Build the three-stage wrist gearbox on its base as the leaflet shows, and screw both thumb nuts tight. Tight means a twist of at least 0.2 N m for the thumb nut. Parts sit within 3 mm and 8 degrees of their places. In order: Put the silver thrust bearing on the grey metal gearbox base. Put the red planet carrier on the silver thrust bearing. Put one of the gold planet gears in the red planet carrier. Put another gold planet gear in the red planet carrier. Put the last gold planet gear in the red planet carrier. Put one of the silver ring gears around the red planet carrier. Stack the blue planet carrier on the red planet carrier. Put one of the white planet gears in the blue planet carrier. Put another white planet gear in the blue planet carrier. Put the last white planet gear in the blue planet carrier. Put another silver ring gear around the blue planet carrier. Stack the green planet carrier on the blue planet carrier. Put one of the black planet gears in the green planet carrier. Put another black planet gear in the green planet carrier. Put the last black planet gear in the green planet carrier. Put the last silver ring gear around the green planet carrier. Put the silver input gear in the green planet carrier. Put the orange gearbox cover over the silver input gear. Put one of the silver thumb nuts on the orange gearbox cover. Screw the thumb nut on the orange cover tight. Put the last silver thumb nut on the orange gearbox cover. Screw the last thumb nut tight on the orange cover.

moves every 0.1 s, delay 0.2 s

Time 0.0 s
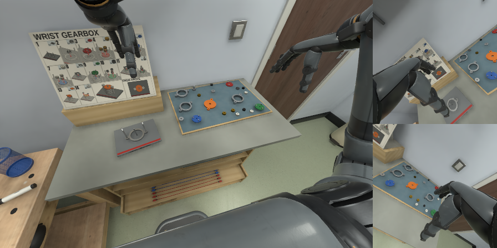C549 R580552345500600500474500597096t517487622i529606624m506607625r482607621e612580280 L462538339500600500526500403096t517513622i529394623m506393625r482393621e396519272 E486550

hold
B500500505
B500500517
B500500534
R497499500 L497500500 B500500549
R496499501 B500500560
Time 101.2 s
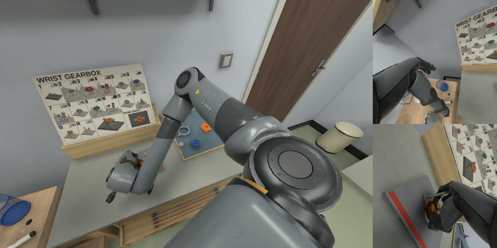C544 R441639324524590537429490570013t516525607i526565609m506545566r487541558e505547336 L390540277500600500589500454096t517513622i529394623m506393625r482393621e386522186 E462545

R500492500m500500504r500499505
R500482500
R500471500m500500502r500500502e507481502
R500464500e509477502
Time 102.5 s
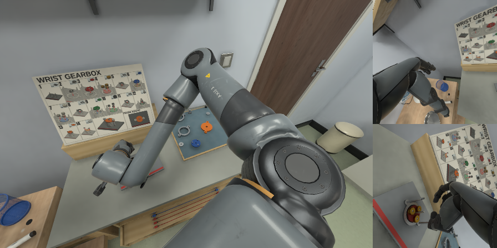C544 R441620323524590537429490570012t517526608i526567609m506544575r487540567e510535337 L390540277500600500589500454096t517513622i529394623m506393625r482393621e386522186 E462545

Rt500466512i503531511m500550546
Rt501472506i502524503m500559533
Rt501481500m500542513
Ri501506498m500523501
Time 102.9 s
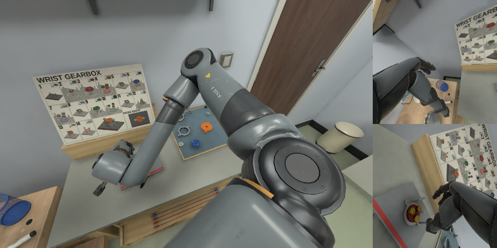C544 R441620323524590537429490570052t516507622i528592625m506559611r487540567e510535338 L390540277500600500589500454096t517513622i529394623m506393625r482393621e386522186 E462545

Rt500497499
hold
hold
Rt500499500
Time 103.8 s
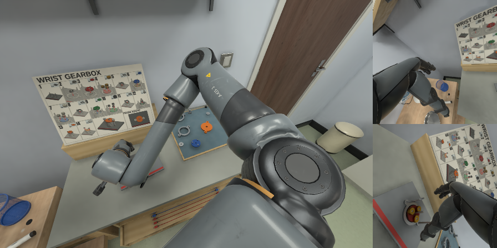C544 R441619324524590536429490570096t517487622i529606623m506607625r487540567e511534338 L390540277500600500589500454096t517513622i529394623m506393625r482393621e386522186 E462545

R522474521496501503500e545482505
R530485529496501503500e554490504
R535497535496500502500e558496501
R536505537496500503500
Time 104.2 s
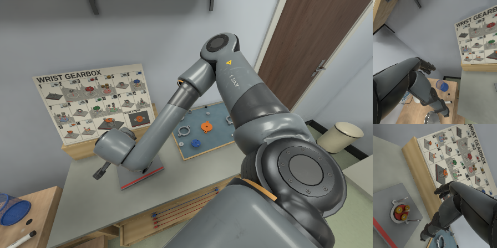C544 R446607329520593531431491571096t517487622i529606623m506607625r487540567e525527340 L390540278500600500589500454096t517513622i529394623m506393625r482393621e386522187 E462545

R535509539496501503500
R533509540496501503500
R529509542496501503500
R527509544496501503500e534501487
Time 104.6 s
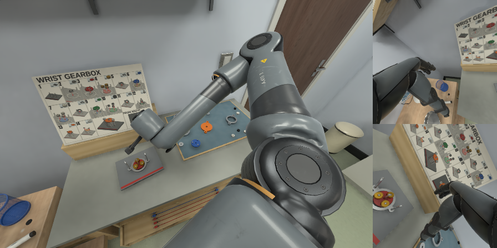C545 R461608345516595525431493572096t517487622i529606623m506607625r487540567e551527339 L390540277500600500589500454096t517513622i529394623m506393625r482393621e386522186 E462545

R524509547496501503500e527498488
R521508548496501503500
R518508549496501503500
R516508550496501504500
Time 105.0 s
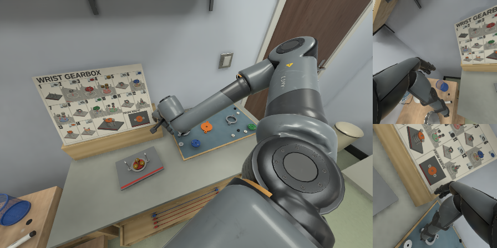C544 R473611364512597519432494573096t517487622i529606623m506607625r487540567e567528334 L390540277500600500589500454096t517513622i529394623m506393625r482393621e386522186 E462545

R514507550497500504500
R514507550497500503500
R513511549497501503500
R512517547497501503500e482504510
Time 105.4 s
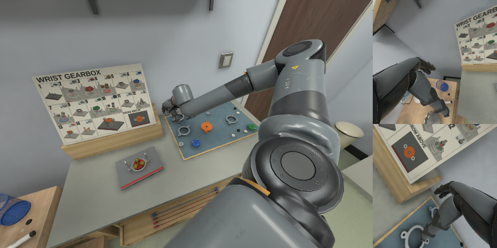C544 R480615386507599512433496574096t517487622i529606623m506607625r487540567e570529333 L390539277500600500589500454096t517513622i529394623m506393625r482393621e386522186 E462545

R510524540497501503500
R507530530497501503500
R505531518497501503500
R503525508497501503500
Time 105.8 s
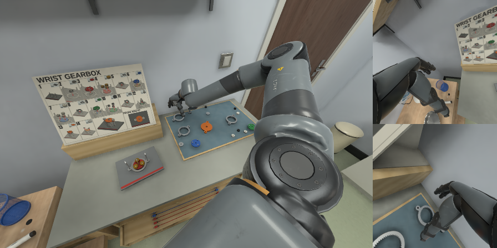C544 R485622406503600507434497575096t517487622i529606623m506607625r487540567e563532337 L390540277500600500589500454096t517513622i529394623m506393625r482393621e386522186 E462545

R501515502
hold
hold
hold
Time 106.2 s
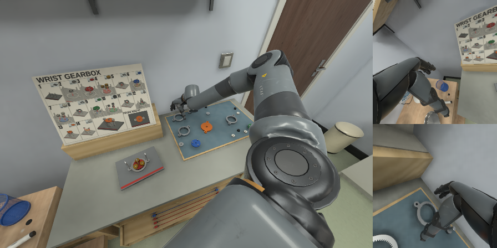C545 R486633411500600503435498576096t517487622i529606623m506607625r487540567e558537340 L390540277500600500589500454096t517513622i529394623m506393625r482393621e386522186 E462545

R501510500t500501500i500497501m500499499
R501519500t500505502i499493502m500495500
R500520500
R500516500t500506501m500494500
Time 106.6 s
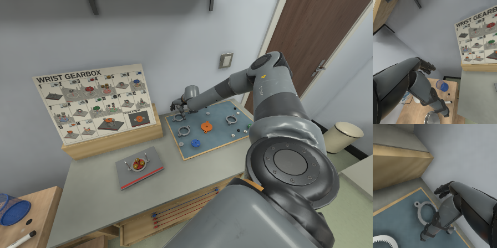C544 R487634412500600503435497576096t517487622i529606623m506607625r487540567e558538340 L390540278500600500589500454096t517513622i529394623m506393625r482393621e386522187 E462545

R500509499t500507501m500499500
Rt500510502i500497501m500498501r500500498
Rt500501500i500499500m500499500r500499500
R500501500
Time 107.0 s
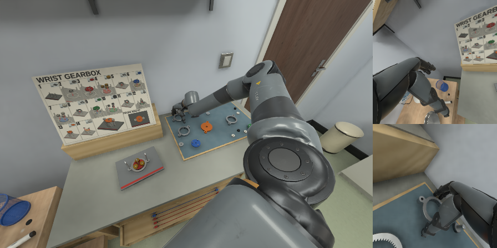C545 R487641411500600503435498576089t517494623i528599625m506601624r487540567e557544341 L390540277500600500589500454096t517513622i529394623m506393625r482393621e386522186 E462545

Rt500500499i500500499r500500501
Rt500507500i500495500m500494500
Rt500512500i499489500m500489500
Rt500514500i499489500m500488500
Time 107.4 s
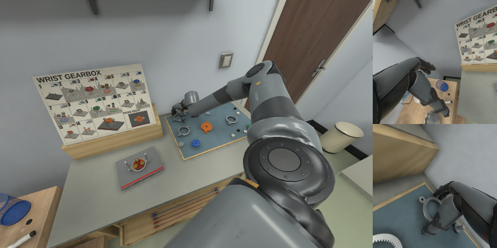C544 R487641411500600503435498576086t517496624i528598625m506599625r487540566e557544341 L390540277500600500589500454096t517513622i529394623m506393625r482393621e386522186 E462545

Rt500513500i499490499m500497500
Rt500513500i500501500m500505500
Rt500507501i500499500m500497500
Rt501518500i500493500m500489499r500500497
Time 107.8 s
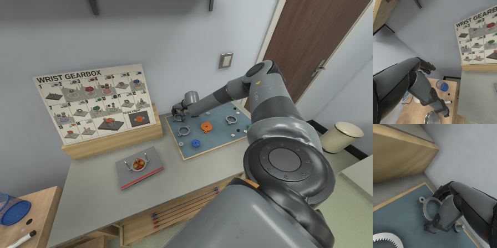C544 R487641411500600503435498576067t517504623i527587625m506589625r487540567e556543341 L390540278500600500589500454096t517513622i529394623m506393625r482393621e386522187 E462545

Rt502527498i499485500m500483498
Rt503530496i499484499m500486498r500500497
Rt503532496i499485499m500486498r500500497
Rr500500497
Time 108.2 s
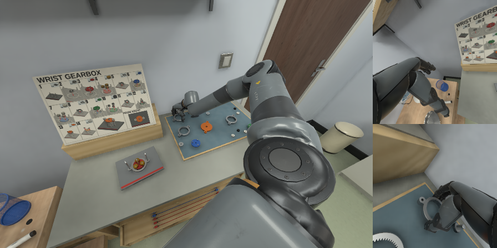C544 R487641411500600503435498576064t516506624i527587625m506588625r487540564e556543341 L390540278500600500589500454096t517513622i529394623m506393625r482393621e386522187 E462545

Rr500500497
Rr500500497
hold
R500500502r500501497
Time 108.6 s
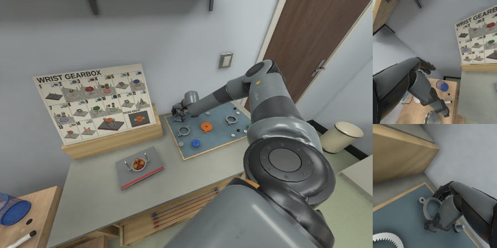C544 R487641411500600503435498576064t516506624i527586625m506587625r487540561e556543341 L390540278500600500589500454096t517513622i529394623m506393625r482393621e386522187 E462545

R500493501
R499483500
R498471493500501501500r500501499
R496464483500502500500e514477492
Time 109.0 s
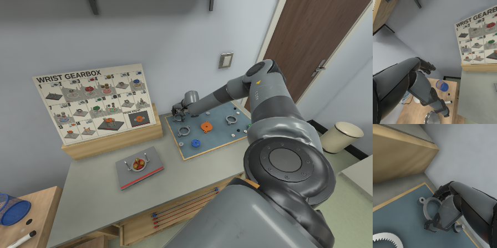C544 R487641411500600503435498576063t516506624i527586625m506587625r487541558e557542341 L390540278500600500589500454096t517513622i529394623m506393625r482393621e386522187 E462545

R493467470500502500500e517479490
R490474460499502500500
R489482454499502500500
R487487451499502500500
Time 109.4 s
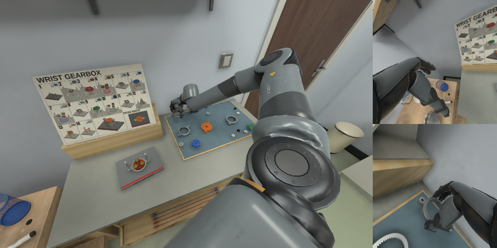C544 R485627404499600503437497577063t516507624i527586625m506587625r487542557e563534337 L390540278500600500589500454096t517513622i529394623m506393625r482393621e386522186 E462545

R487490450499502499500
R486491450499502499500
R484491451499502500500
R481491452499503500500
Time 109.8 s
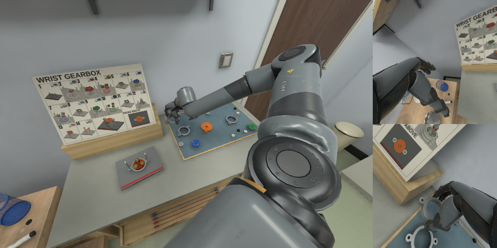C545 R480621383500600502439498579063t516507624i527586625m506587625r487542557e570532333 L390540277500600500589500454096t517513622i529394623m506393625r482393621e386522186 E462545

R479490453e488496505
R476490454499502500500
R471490455499502499500
R469489457499502499500
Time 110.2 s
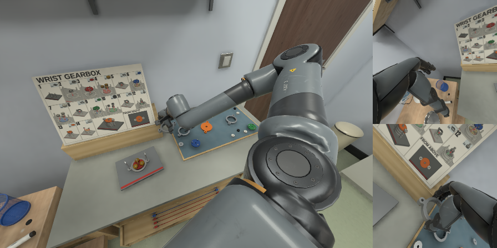C545 R472617362500600501443499582063t516507624i527586625m506587625r487542557e569531334 L390539277500600500589500454096t517513622i529394623m506393625r482393621e385522186 E462545

R467488461499502500500e463496512
R466489463500502500500e457495511
R466493465500502500500e453498509
R466499466499502500500e451501506
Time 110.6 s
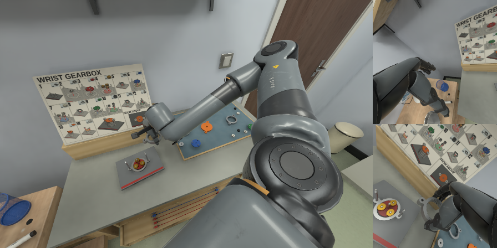C544 R459612343500600500446500584063t516507624i527586625m506587625r487542557e556530339 L390540278500600500589500454096t517513622i529394623m506393625r482393621e386522187 E462545

R470508472499502500500
R478516479
R488519488500502500500
R496519495
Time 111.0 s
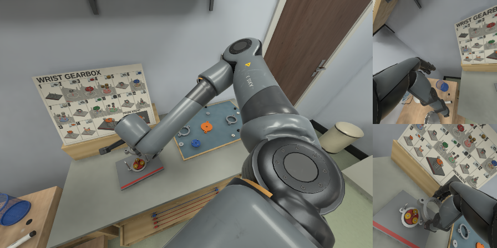C544 R445612329500600500449501586063t516507624i527586625m506587625r487542557e536531342 L390540277500600500589500454096t517513622i529394623m506393625r482393621e386522187 E462545

R500512499
hold
hold
hold
